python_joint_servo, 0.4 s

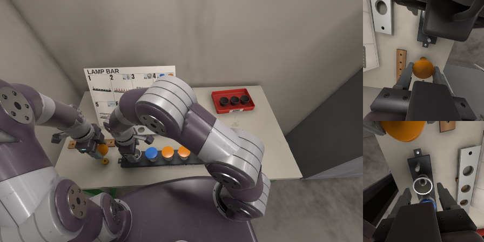R joints -52 26 25 91 0 38 -31, 316 134 100, 0 1 -100, 99 -14 0, 68. L joints 15 1 29 118 0 31 -112, 334 262 136, -1 0 -100, -99 14 1, 52. Torso joints 725. Base. Camera 12 -11 739, 55 -11 -83, -19 -98 0
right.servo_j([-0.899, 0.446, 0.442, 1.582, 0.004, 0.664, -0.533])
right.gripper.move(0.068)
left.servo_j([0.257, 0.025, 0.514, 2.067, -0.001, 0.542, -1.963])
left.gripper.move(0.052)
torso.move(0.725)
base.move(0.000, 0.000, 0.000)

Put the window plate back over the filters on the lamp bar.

right.servo_j([-0.732, 0.282, 0.474, 1.742, 0.005, 0.642, -0.701])
left.servo_j([-0.021, -0.045, 0.515, 2.136, 0.003, 0.541, -1.691])
left.gripper.move(0.042)
